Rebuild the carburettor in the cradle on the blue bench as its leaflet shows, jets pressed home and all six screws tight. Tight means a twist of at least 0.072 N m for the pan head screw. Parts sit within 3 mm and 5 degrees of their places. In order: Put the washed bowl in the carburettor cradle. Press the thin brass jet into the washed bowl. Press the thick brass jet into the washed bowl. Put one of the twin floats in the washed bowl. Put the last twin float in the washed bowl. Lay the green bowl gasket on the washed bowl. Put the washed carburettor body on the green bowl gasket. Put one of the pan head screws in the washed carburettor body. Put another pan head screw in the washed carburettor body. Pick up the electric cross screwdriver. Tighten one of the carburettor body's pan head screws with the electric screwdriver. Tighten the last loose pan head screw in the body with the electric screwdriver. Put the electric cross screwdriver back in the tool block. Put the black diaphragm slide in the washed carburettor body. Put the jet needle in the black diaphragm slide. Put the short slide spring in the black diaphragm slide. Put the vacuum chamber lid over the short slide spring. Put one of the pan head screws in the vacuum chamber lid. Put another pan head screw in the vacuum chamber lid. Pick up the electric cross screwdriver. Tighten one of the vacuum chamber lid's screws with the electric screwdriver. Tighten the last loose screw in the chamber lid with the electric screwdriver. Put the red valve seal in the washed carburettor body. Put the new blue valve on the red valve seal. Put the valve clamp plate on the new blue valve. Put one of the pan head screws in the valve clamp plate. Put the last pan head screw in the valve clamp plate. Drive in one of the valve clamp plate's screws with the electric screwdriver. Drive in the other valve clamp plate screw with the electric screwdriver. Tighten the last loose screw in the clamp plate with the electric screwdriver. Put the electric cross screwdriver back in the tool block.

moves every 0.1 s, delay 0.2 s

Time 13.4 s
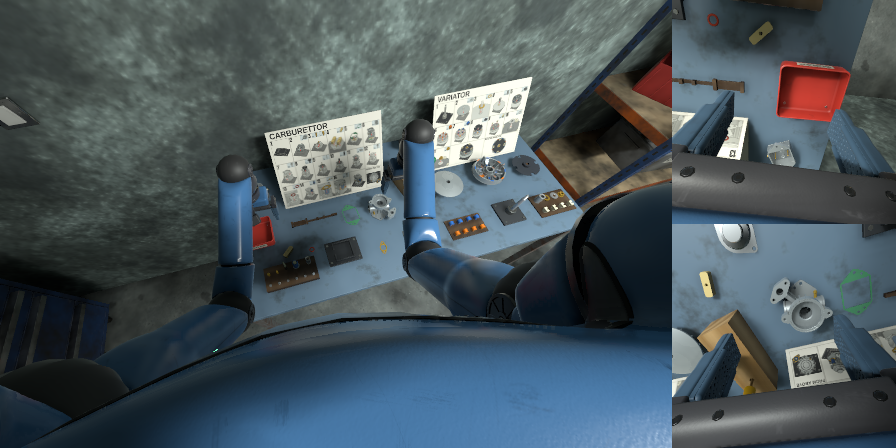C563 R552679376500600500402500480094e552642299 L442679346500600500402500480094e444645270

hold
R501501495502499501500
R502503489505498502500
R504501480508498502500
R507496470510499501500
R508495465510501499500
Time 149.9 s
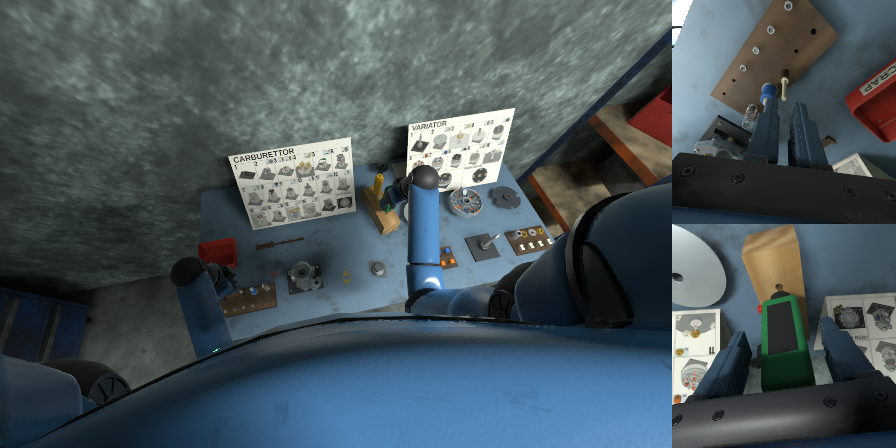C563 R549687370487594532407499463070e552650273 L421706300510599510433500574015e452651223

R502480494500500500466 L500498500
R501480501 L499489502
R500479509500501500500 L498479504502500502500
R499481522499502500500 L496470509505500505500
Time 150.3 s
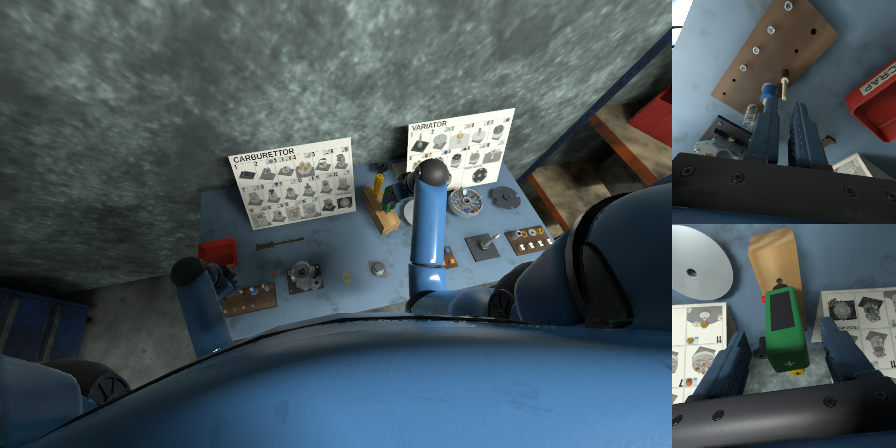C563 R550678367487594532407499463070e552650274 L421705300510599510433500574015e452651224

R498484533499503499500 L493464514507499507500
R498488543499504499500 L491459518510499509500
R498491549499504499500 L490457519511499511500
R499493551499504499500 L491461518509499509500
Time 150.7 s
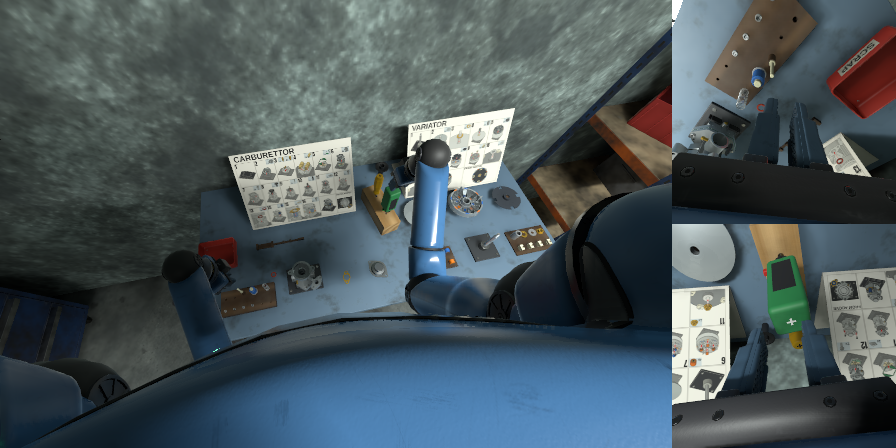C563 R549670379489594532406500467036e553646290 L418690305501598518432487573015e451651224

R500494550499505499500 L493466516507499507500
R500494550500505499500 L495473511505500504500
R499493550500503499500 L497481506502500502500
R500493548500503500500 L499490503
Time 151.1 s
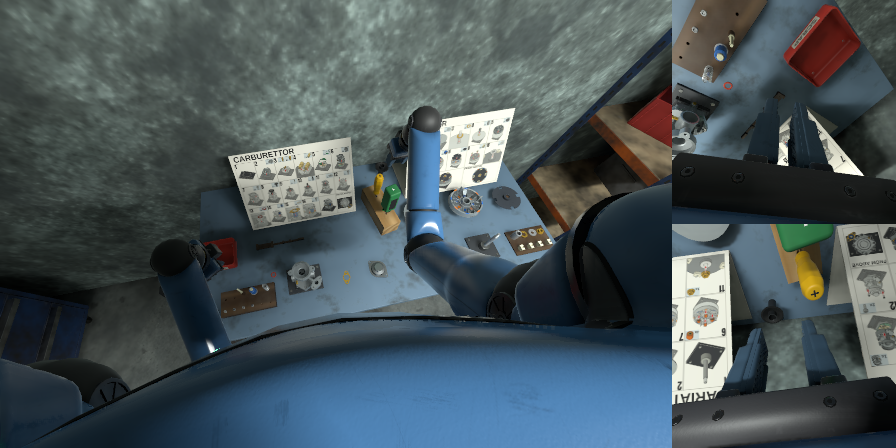C563 R549668398492595530404500473036e552638305 L415675311489595530434471569015e450651226

R500493546
R500494541501502500500 L500500500
R500496535
R500502525
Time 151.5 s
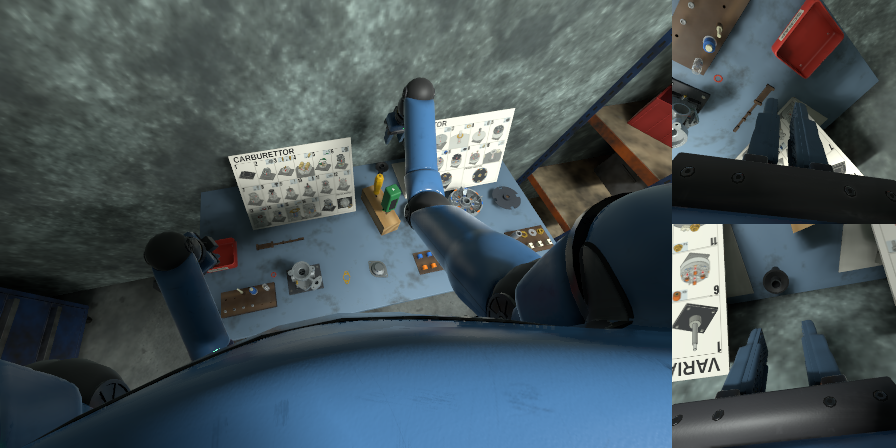C563 R549665420493595529403500477036e552623324 L415670313488594532435468569015e449651229

R500506517
R500504508
R501501502
R501501500500501500500
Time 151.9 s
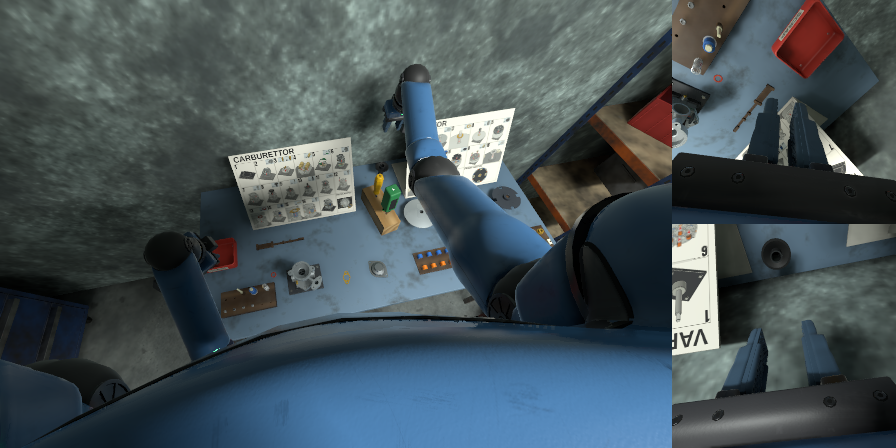C563 R548666433494595530402500478036e552609335 L415670313488594532435468569015e448651229

hold
hold
hold
R500502499 L500503500
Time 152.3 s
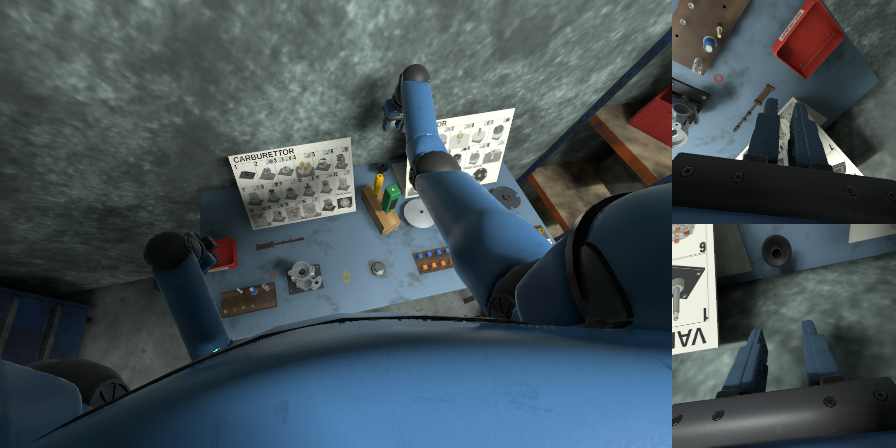C563 R548666433494595530402500479036e552608335 L415670313488594532435468569015e448651229

R500508499e500509499 L500508500e500508499
R500514500e500516500 L500514499e500516500
R500519500e500520500 L500518500e500520500
R500522501e500520500 L500522500e501520498
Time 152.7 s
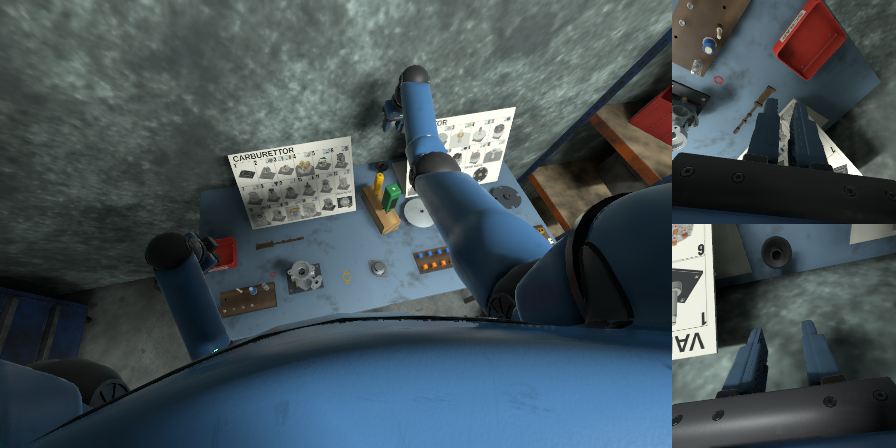C563 R548666433494595530402501479036e552607335 L415671313488594532435468569015e449650229

R500526500e500520500 L500526500e501520497
R500523500e500520500 L500523500e501520498
R500519499e500521500 L500519500e500520499
R500518499e500520500 L500519500e500520500
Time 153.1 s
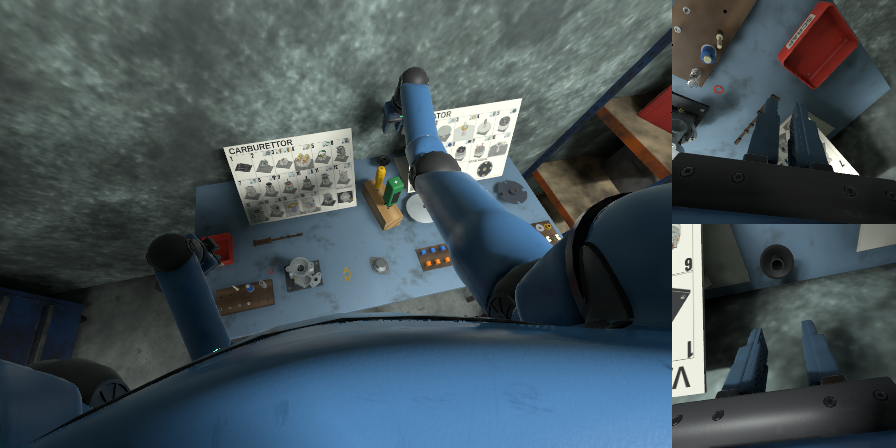C563 R548668433494595530402501479036e552608335 L415672313488594532435468569015e449651228

R500518500e500520500 L500518500e500520500
R500519500e500520500 L500518500e500520500
R500520500e500520500 L500519500e500520499
R500520500e500520500 L500520500e500520499
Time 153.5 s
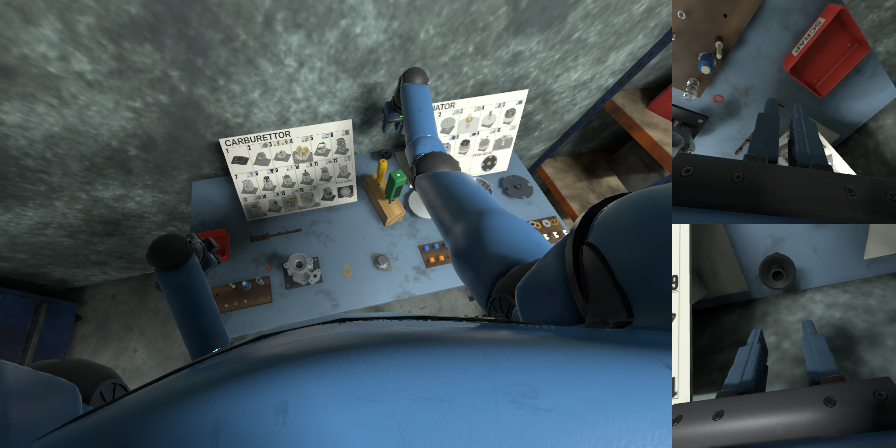C563 R548667433494595530402501479036e552607335 L415672313488594532435468569015e449650228

R500519500e500520500 L500520499e500520499
R500519500e501520500 L500519499e500520499
R500519500e501520500 L500519500e500520500
R500519500e501521500 L500519500e500520500
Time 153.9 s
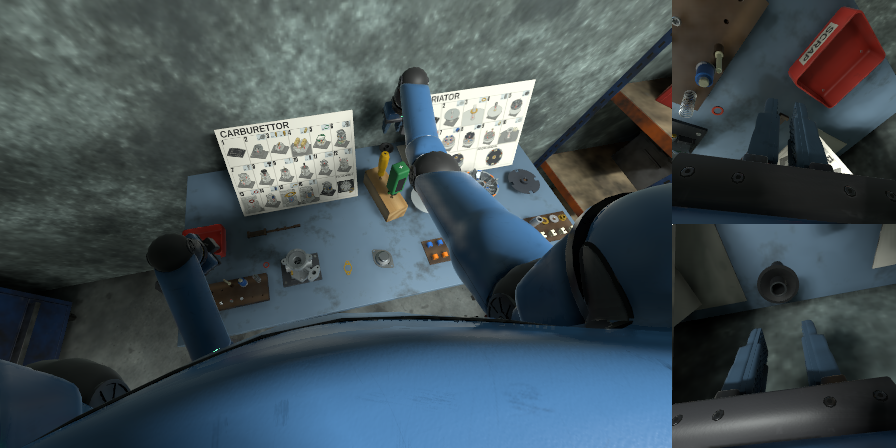C563 R548668433494595530402501479036e552607335 L415672313488594532435468569015e449650228

R500519500e500521500 L500519500e500520500
R500520500e500521500 L500520500e500520500
R500518499e500521499 L500518500e500520501
R500512499e501521499 L500513500e499520503
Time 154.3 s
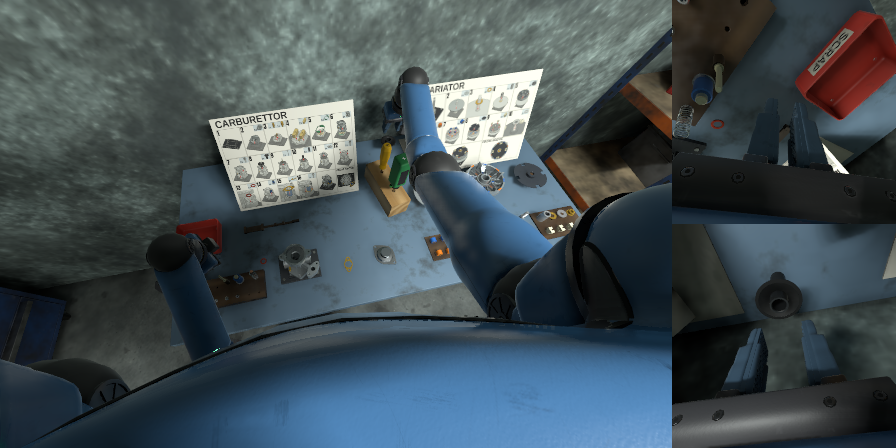C563 R548668433494595530402501479036e552608335 L415672313488594532435468569015e449651228

R500506500e501512500 L500506500e499512502
hold
hold
hold
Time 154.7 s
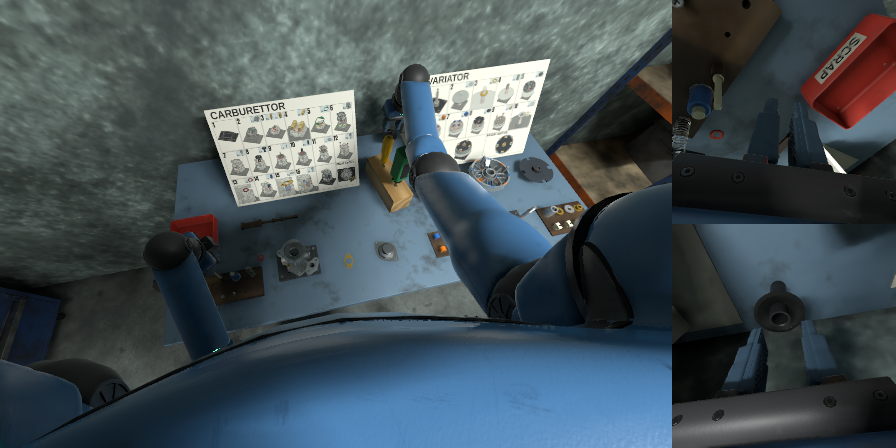C563 R548666433494595530402500479036e552608335 L415670313488594532435468569015e448651229

hold
hold
R501506502
R501511504
R501512503500500501500
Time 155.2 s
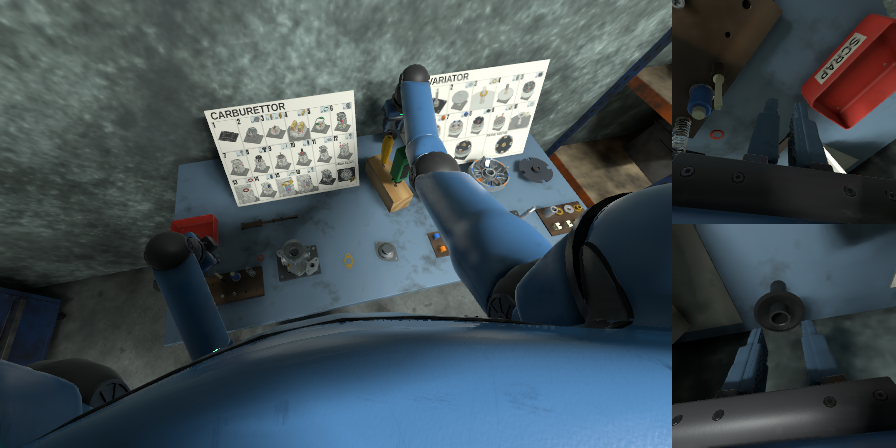C563 R548666433494595530402501479036e552608335 L415670313488594532435468569015e448651229

R500511500
R500509499
R500507500
hold
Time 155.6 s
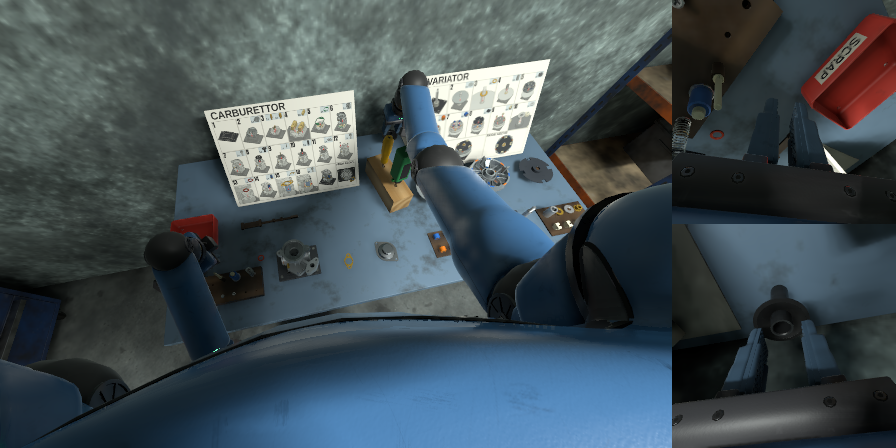C563 R549671434493595530402500479036e552606337 L415670313488594532435468569015e448651229

hold
hold
R500500499500500500478
hold
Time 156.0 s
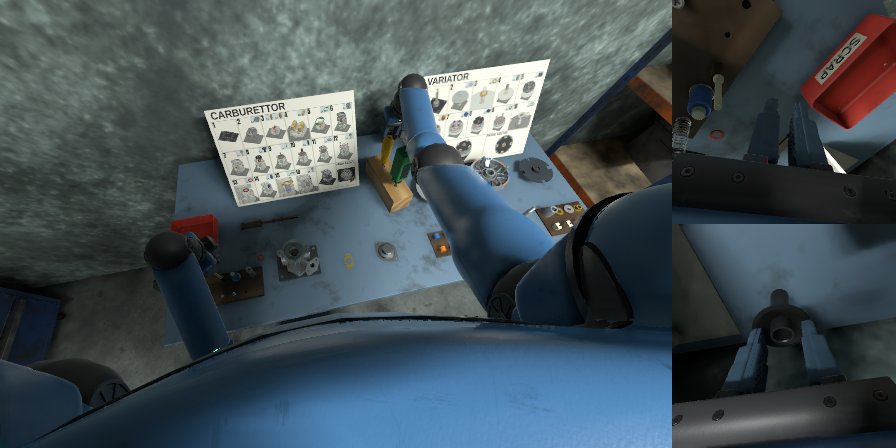C563 R549673434493595530402500479036e552605337 L415670313488594532435468569015e448651229

hold
hold
R500500500
hold
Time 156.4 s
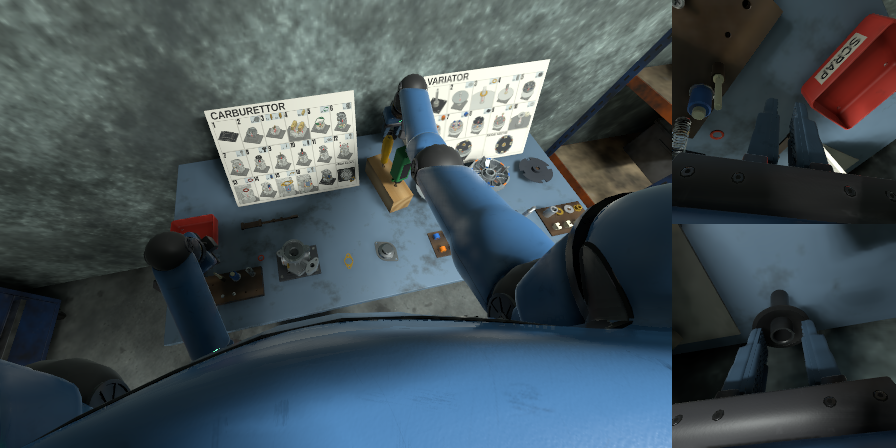C563 R549673434493595530402500479025e552605337 L415670313488594532435468569015e448651229

R500499500
R500494500
R499489500
R499486500
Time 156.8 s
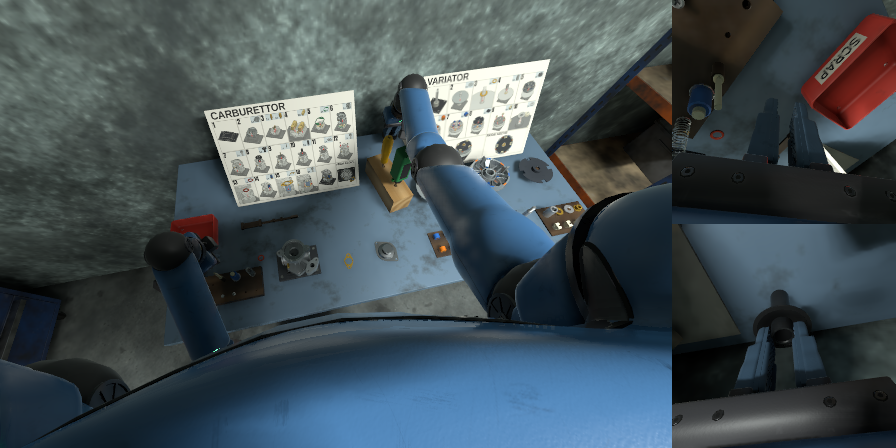C563 R549672434493595530402500479021e552606337 L415670313488594532435468569015e448651229

R500486500
R500491500
hold
hold
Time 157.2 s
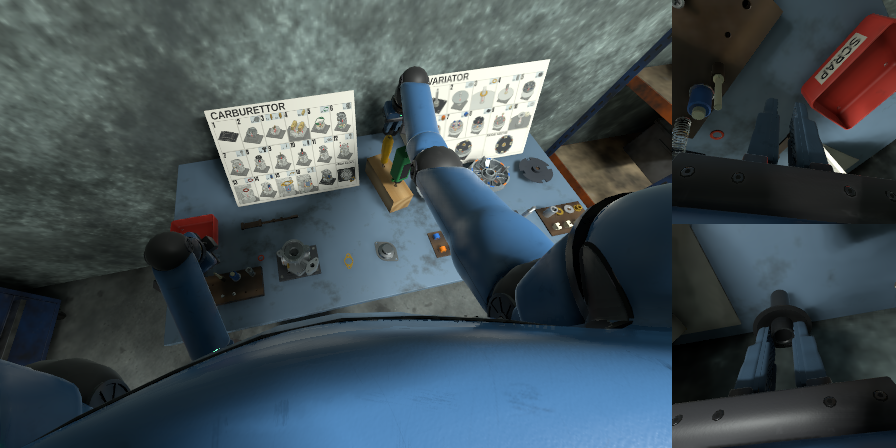C563 R549667434493595530402500479021e552606336 L415670313488594532435468569015e448651229

hold
R500497500 L500497500
R500491500e500493500 L500492499e500492499
R500485500e500485500 L500486500e501484498
R500480499e500481500 L500481500e500480499
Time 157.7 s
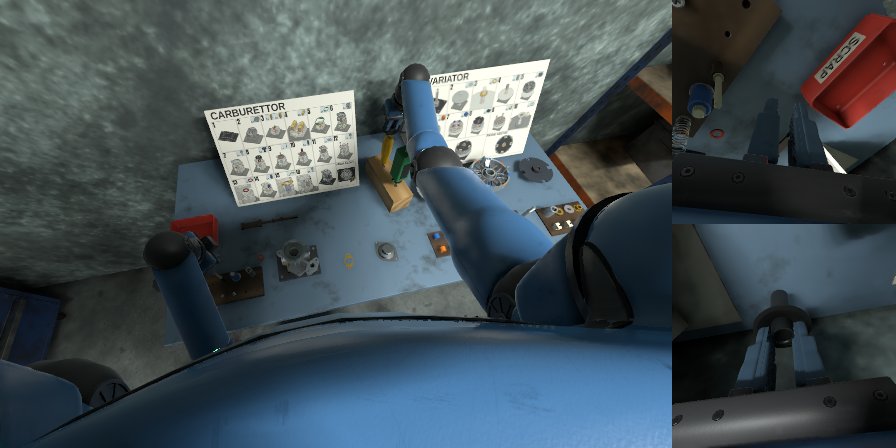C563 R548666434493595530402500479021e552606336 L415670313488594532435468569015e448651229

R500477499e500481499 L500476499e500480501
R500476500e500481500 L500475499e499480502
R500478500e500481500 L500478500e500481501
R500480500e500481500 L500480501e500481500
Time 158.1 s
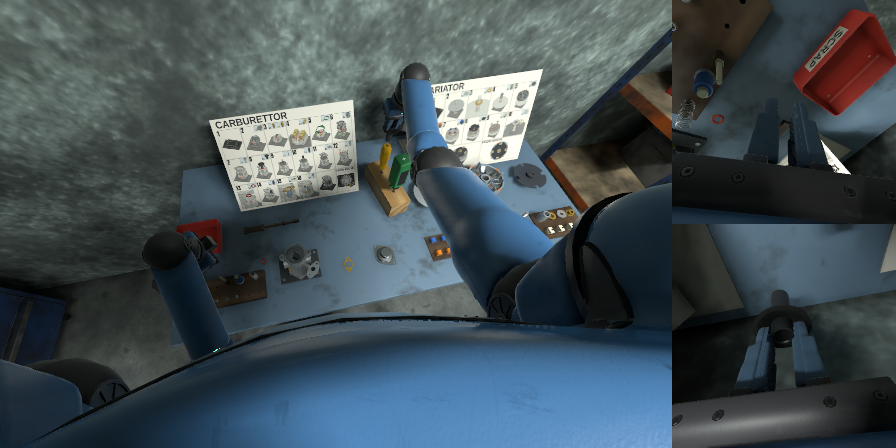C563 R548665434493595530402500479021e552607336 L415669313488594532435468569015e448653229

R500480500e500481500 L500480500e500480500
R500480500e500481500 L500480500e500480499
R500481499e500481500 L500481500e501480499
R500480499e500481500 L500481500e500480499
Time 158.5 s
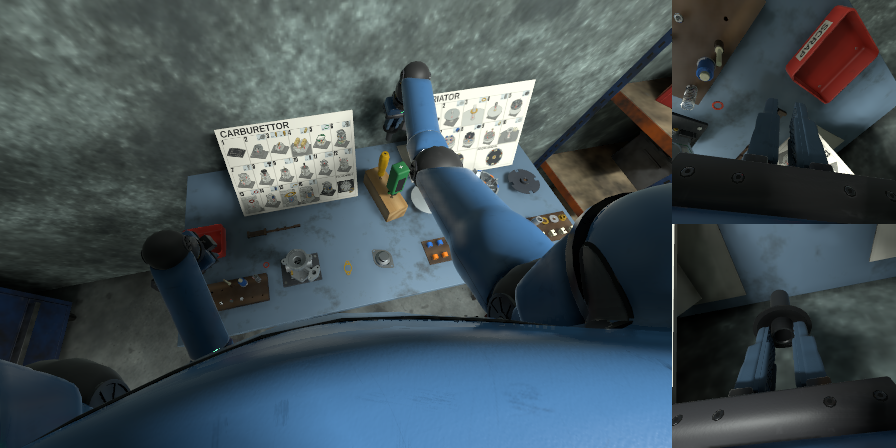C563 R548665434493595530402500479021e552607336 L415668313488594532435468569015e448653229

R500480500e500481500 L500480499e500480499
R500480500e500480500 L500479499e500480499
R500480500e500480500 L500480500e500480499
R500481500e500480500 L500481500e500480499
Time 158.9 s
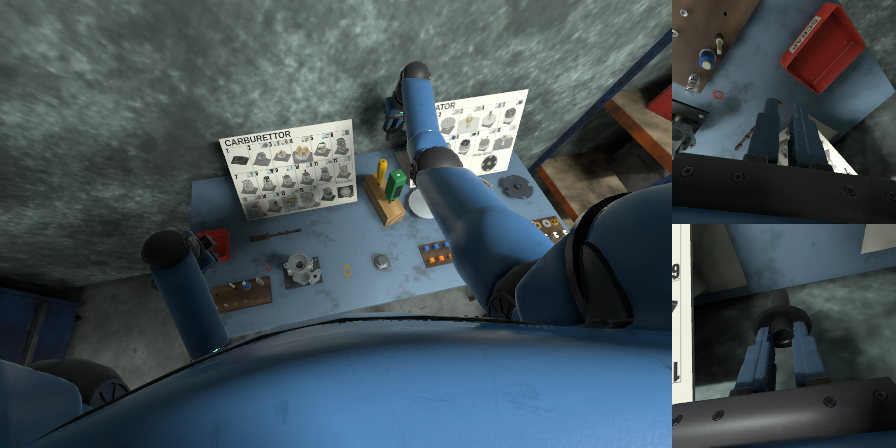C563 R548665434493595530402500479021e552606336 L415668313488594532435468569015e448652229

R500481500e500481500 L500481500e500480499
R500479500e500481499 L500480500e500480499
R500479499e500481499 L500480500e500480499
R500482499e500480500 L500482500e501480498
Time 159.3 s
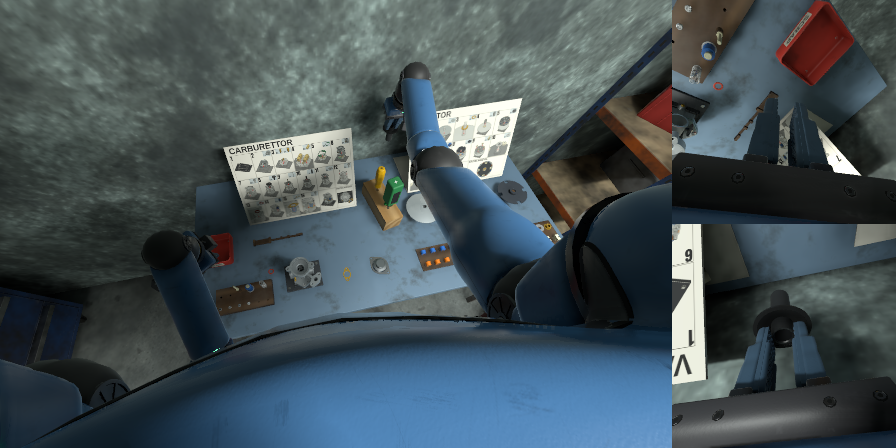C563 R548665434493595530402500479021e552607336 L415669313488594532435468569015e448653229

R500486500e500479500 L500486499e502480496
R500490500e500486500 L500491499e501486497
L500496500
hold
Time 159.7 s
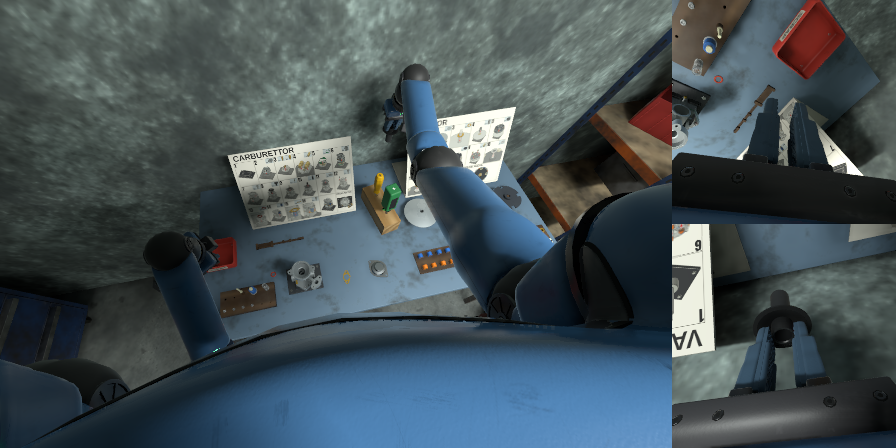C563 R548667434493595530402500479021e552607336 L415670313488594532435468569015e448652229

hold
hold
hold
R495494493
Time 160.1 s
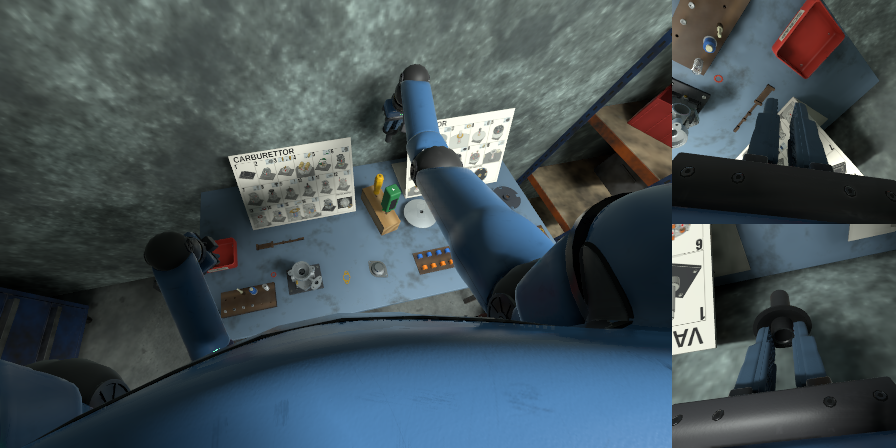C563 R548667434493595530402500479021e552606336 L415670313488594532435468569015e448651229

R489490484
R484494474
R479499467
R475503461
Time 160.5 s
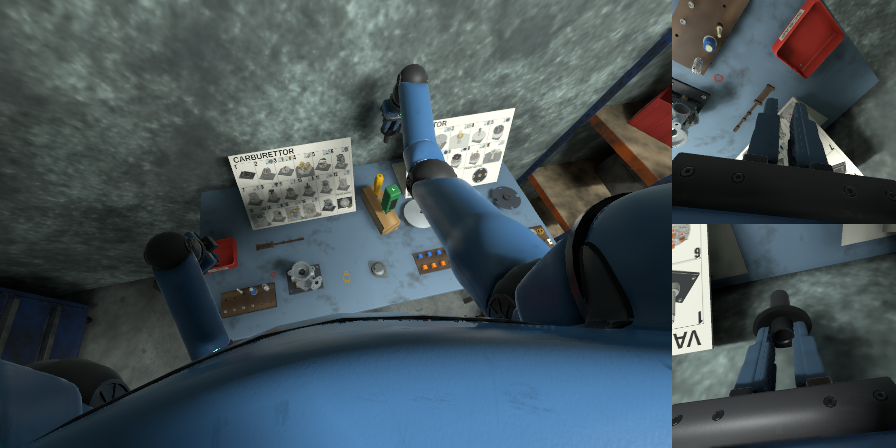C563 R544664427493595530402500479021e550616330 L415670313488594532435468569015e448651229

R473505457
R471507455
R470507454
R470508454
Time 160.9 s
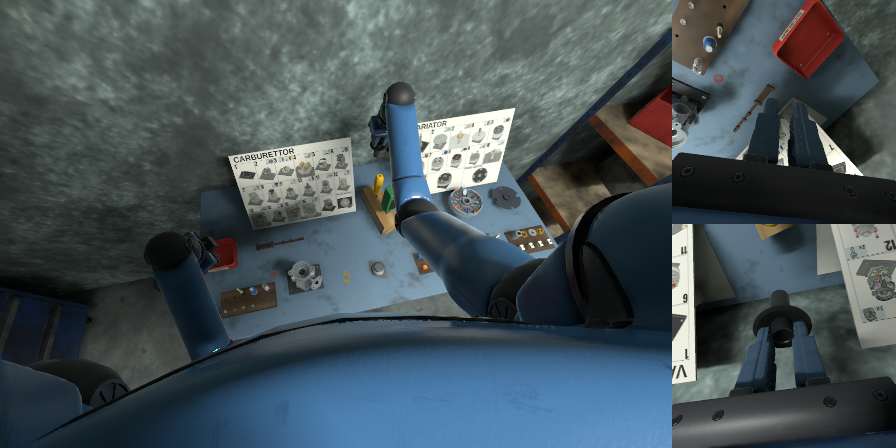C563 R533666409493595531402500479021e545631314 L415670313488594532435468569015e448651229

R470509455
R470509455
R469509455
R469510456
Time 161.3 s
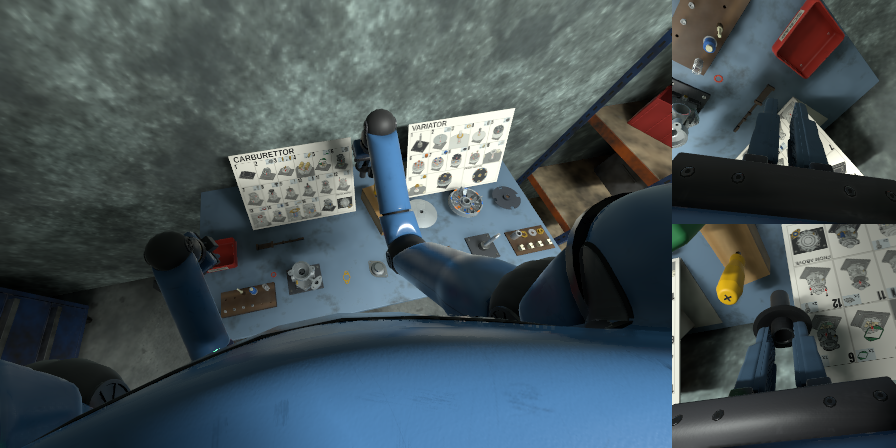C563 R521669391493595531402500479021e542640302 L415670313488594532435468569015e448651229

R469511456
R469510455
R471509455
R472509454499500501500
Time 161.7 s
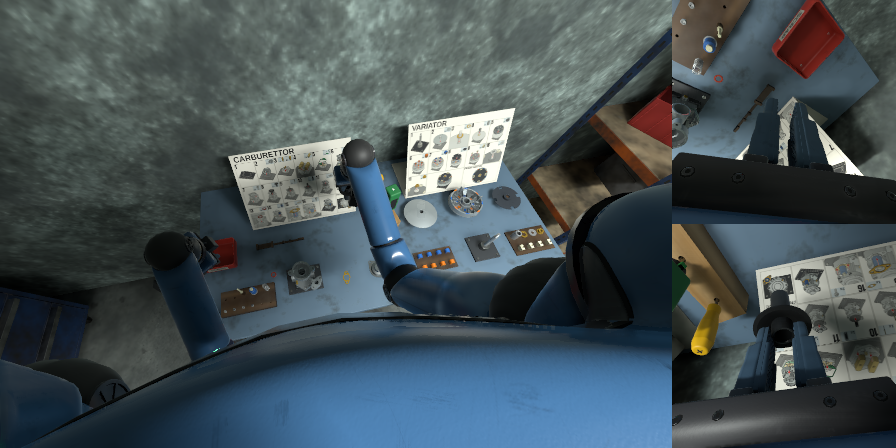C563 R508674371493595530402500479021e540646287 L415670313488594532435468569015e448651229

R472509455
R472509456
R472509456499499500500
R472510457
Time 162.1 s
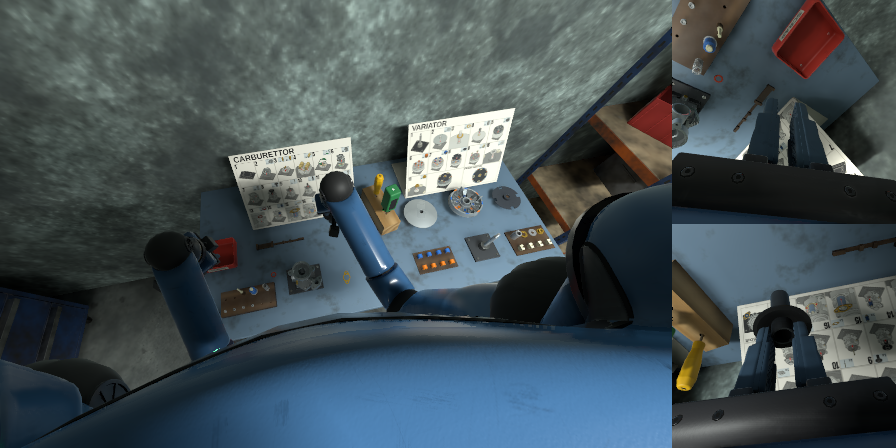C563 R495678351493595530402499479021e541650273 L415670313488594532435468569015e448651229

R472510458
R471509457
R473509458
R477511464499500501500
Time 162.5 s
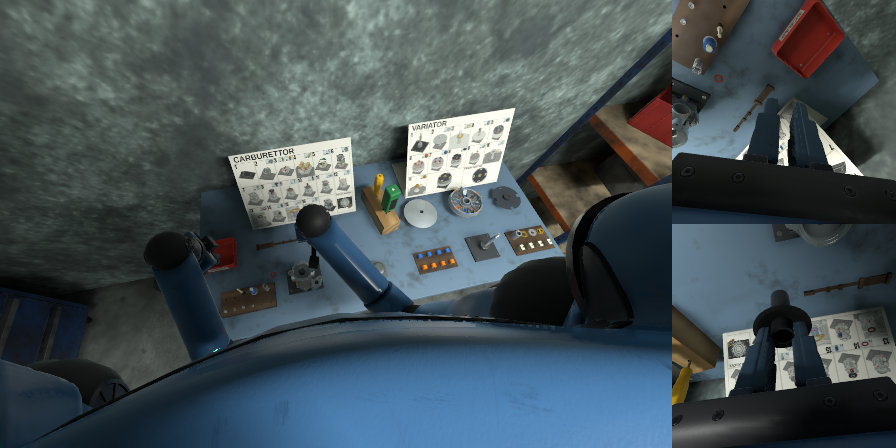C563 R482682331493595530402500478021e543651265 L415670313488594532435468569015e448651229

R481512472
R487513482
R493513491
R498508496
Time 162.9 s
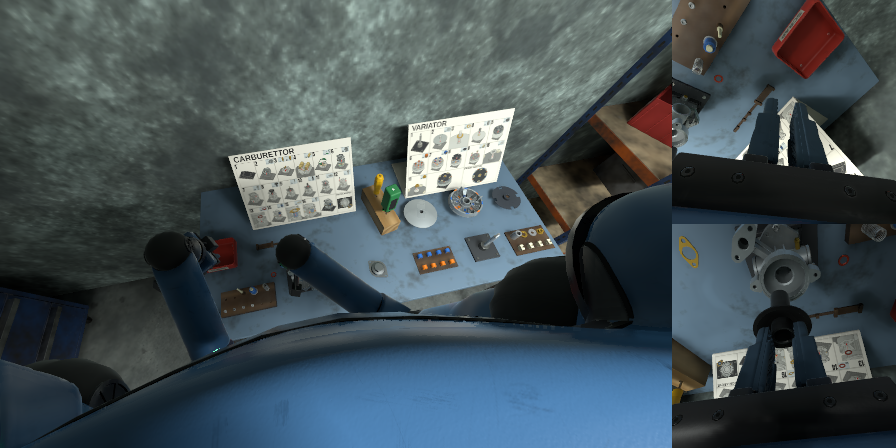C563 R473687317493595529402499479021e544651262 L415670313488594532435468569015e448651229

hold
R500500500
hold
R500500500
R500503499
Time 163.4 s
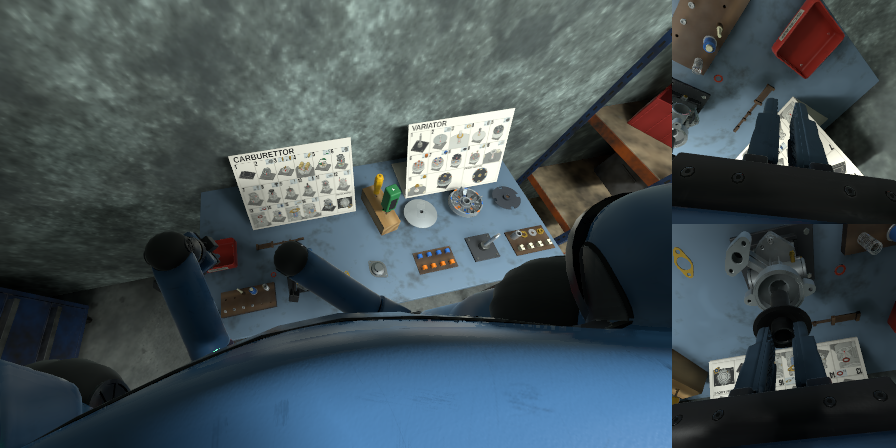C563 R472690315492595529402499478021e545651261 L415670313488594532435468569015e448651229

R500506499
R500507499
R500507499
R500505500
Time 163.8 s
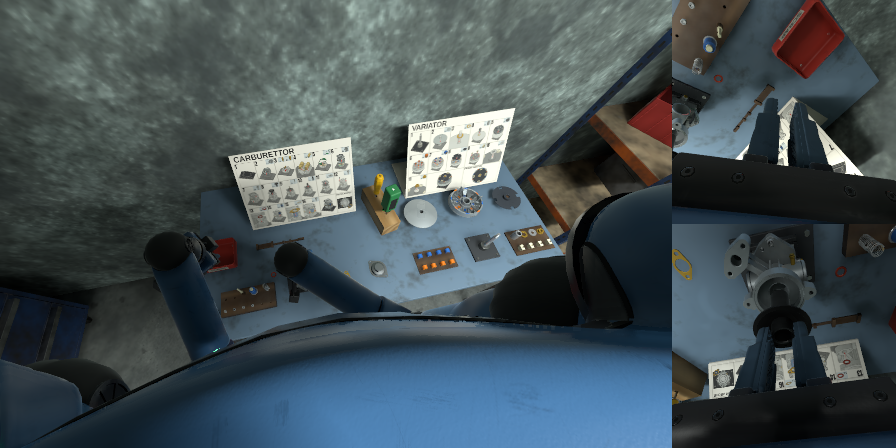C563 R472692315492595529402499479021e545652261 L415670313488594532435468569015e448651229

R500503500
R500503499
R500503499
R500502500
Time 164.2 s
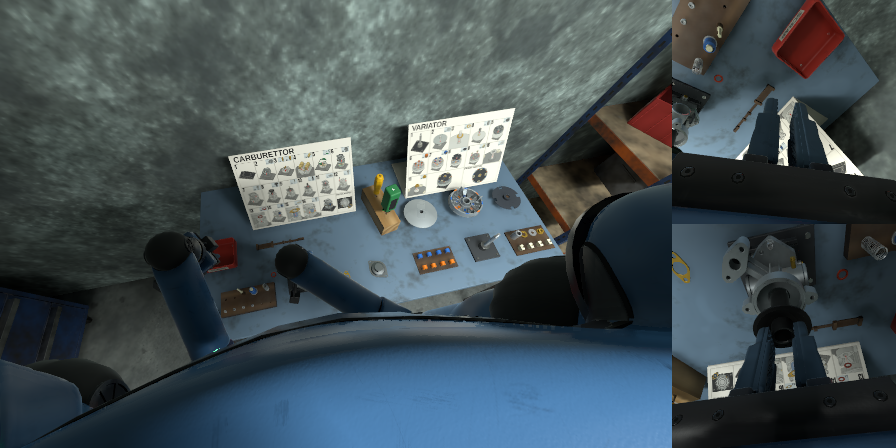C563 R472694315492595529402499478021e546652261 L415670313488594532435468569015e448651229

R500502500
R500503499
R500503499
hold
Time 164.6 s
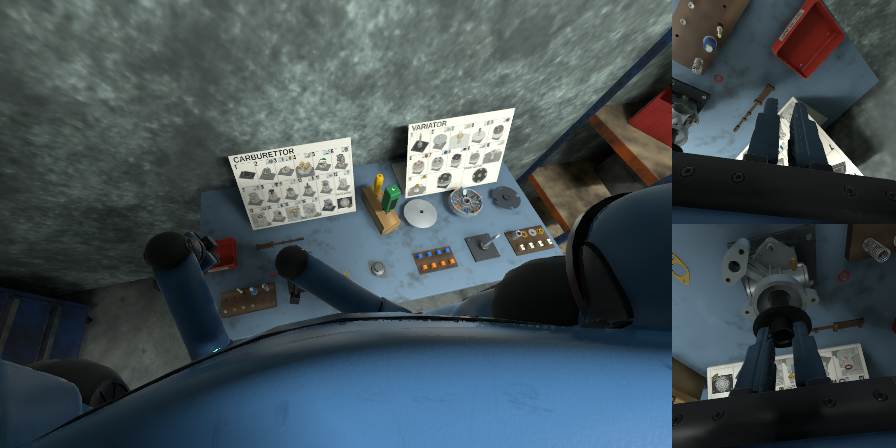C563 R472695315492595529402499478021e546652260 L415670313488594532435468569015e448651229

hold
hold
R500504500
R500508500
R500510500
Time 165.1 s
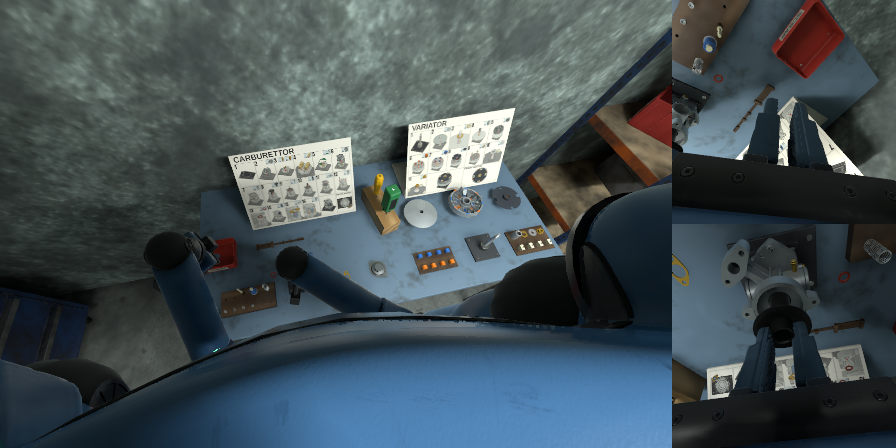C563 R472696315492595529402499478021e546652260 L415670313488594532435468569015e448651229

R500511499
R500511499
R500509500
R500508500
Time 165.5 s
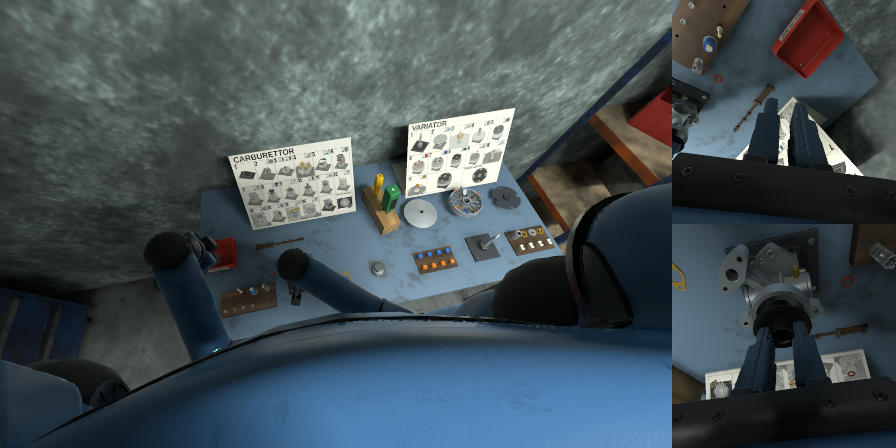C563 R472701315492595529402499479021e547652260 L415670313488594532435468569015e448651229

R500506499500500500515
R500503499500500500506
hold
hold
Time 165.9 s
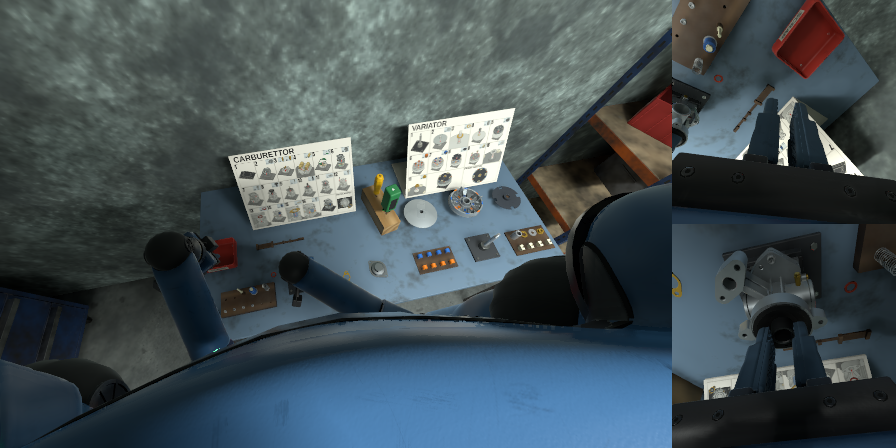C563 R472704315493595529402499479021e547652260 L415670313488594532435468569015e448651229

hold
R500499500
R501498500 L500499500
R504491501 L501494498499502500500
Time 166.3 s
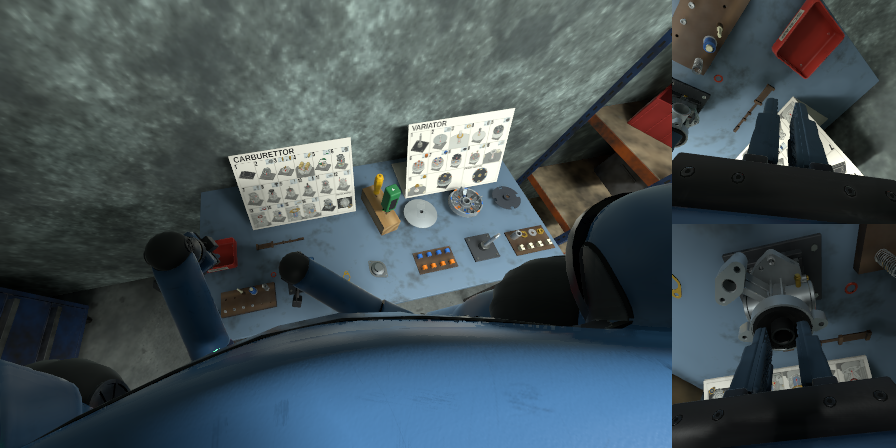C563 R472704314492595529402499478027e547652260 L415670313488594532435468569015e448651229

R510485501499500499520 L502491496498505500500
R523489502497499499500 L503499494496508500500
R537498504495498498500 L504509493495510500500
R545507505494498498500 L505516491494512499500
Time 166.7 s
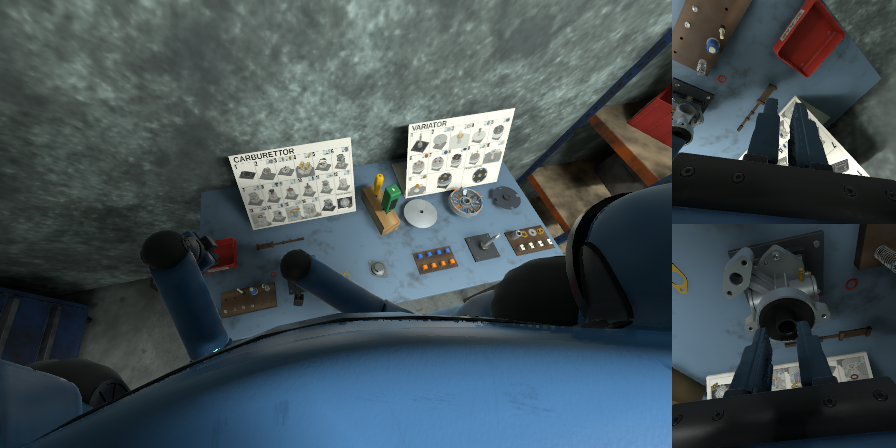C563 R474701315493596528402499478027e548652259 L415668312489595531437469571015e448652230

R548514505494498498500 L505520491493514498500
R548519505493498497500 L505522491492515498500
R548522505492497497500 L505523491493515498500
R548524506492497497500 L505522491494515498500
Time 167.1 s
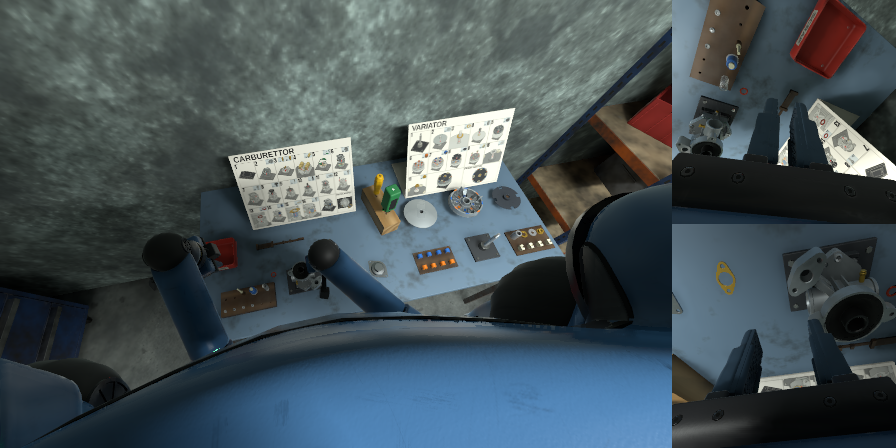C563 R493703317494598519403499475047e556652253 L417675309496597523451477584015e448651229

R548524506493497497500 L505521490494516497500
R547522506494497497500 L505521490494516497500
R546519506495498498500 L505522490494515497500
R541515505496499498500 L505523491495514496500
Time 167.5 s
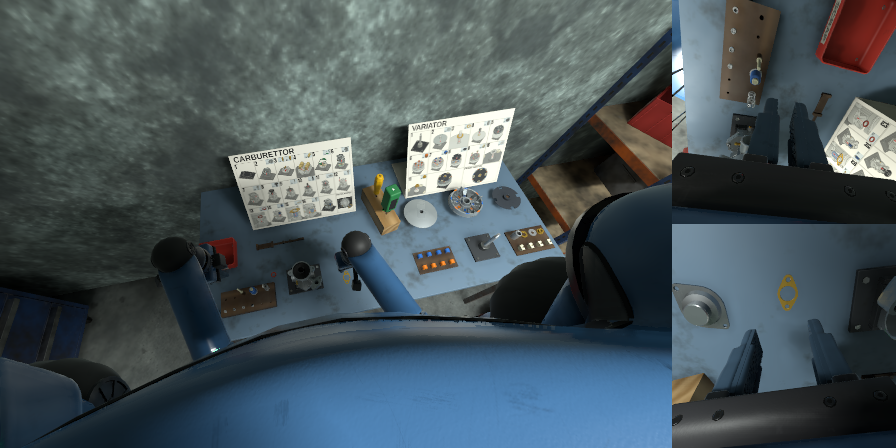C563 R514713319497600507404499471047e558651247 L419685305504599513473488595015e449651228

R535511504497499498500 L504524492495514496500
R527508504 L503524493496512497500
R519506504 L503524494498509498500
R510503502 L502522496498505498500
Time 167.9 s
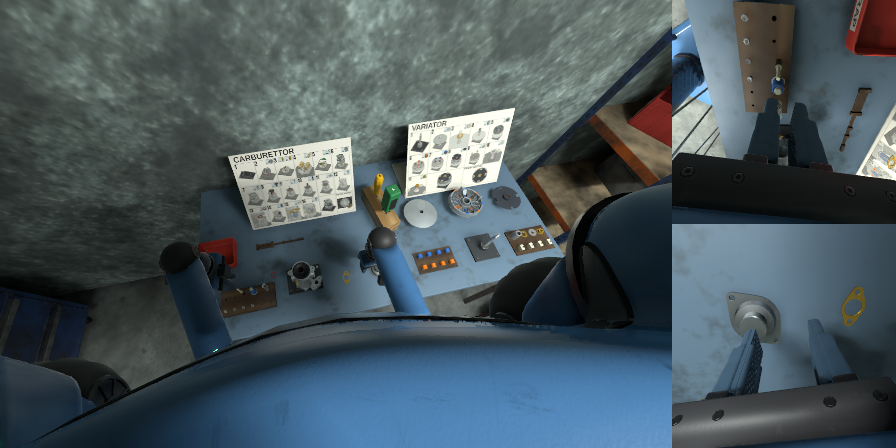C563 R532721321499600500405499468047e555651245 L421695301511599503495498600015e449651228

R503500501 L500518498499502499500
L500509499
hold
hold
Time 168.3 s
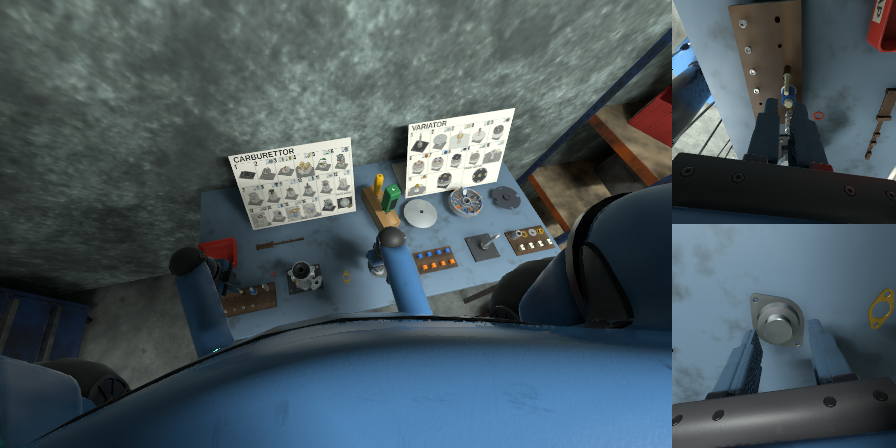C563 R538722322500600500405500468047e554651245 L422705299514599499504500600015e449651228

hold
L500500500
L499503501
L499508501
L499511501
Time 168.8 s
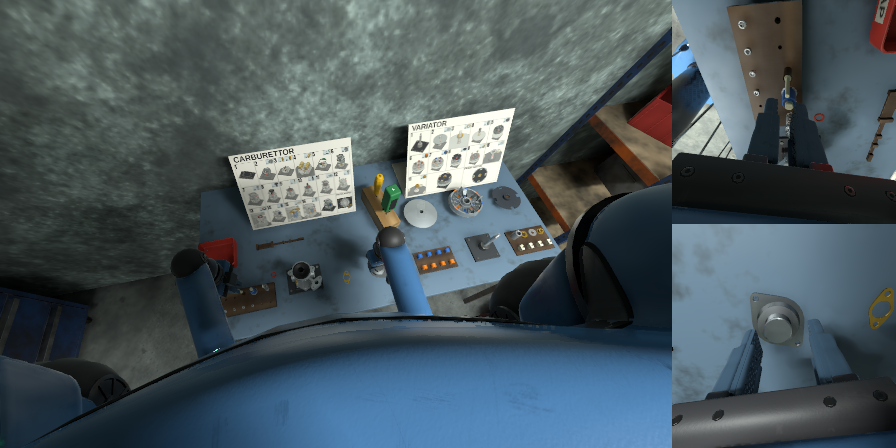C563 R538722323500600500405500468047e554651245 L422706299514599499504500600015e450651228

L499511501
L500509501
L500507501
L500505500
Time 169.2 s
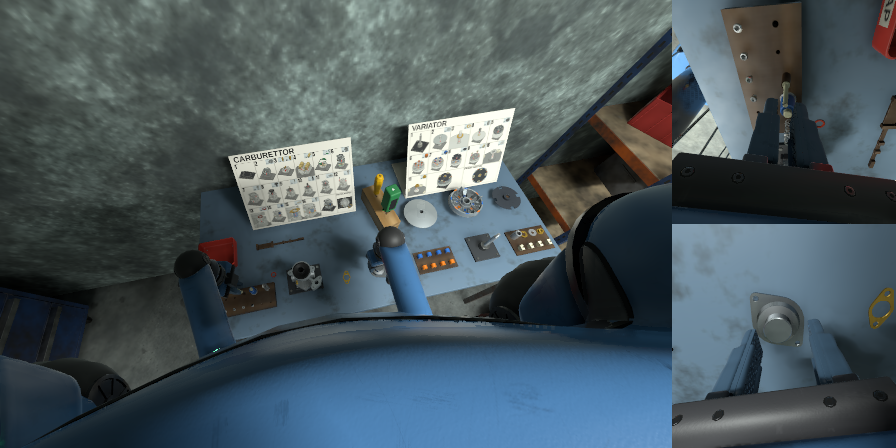C563 R538722323500600500405500468047e554651245 L422711299514599499504500600015e449651228

hold
hold
L500499500500501500485
hold
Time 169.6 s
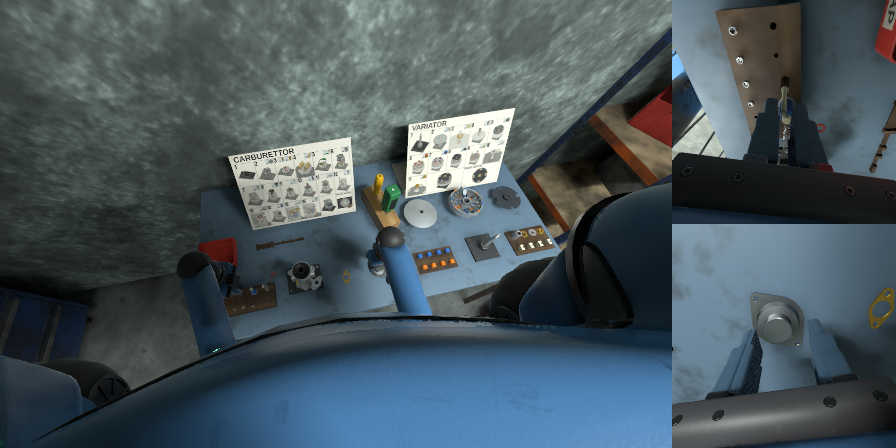C563 R538722323500600500405500468047e554651245 L422712299514599499504500600015e449651228

hold
hold
hold
hold
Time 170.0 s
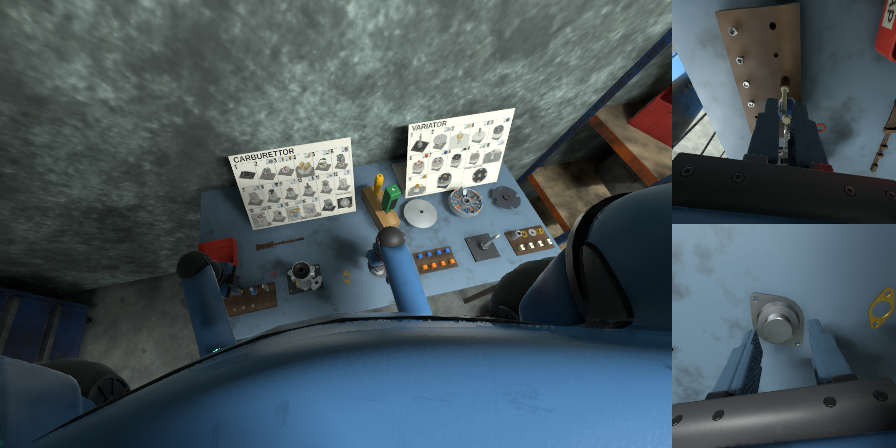C563 R538722323500600500405500468047e554651245 L422712299514599499505500600011e449651229

L500499500
L500494500
L500487500
L500481499
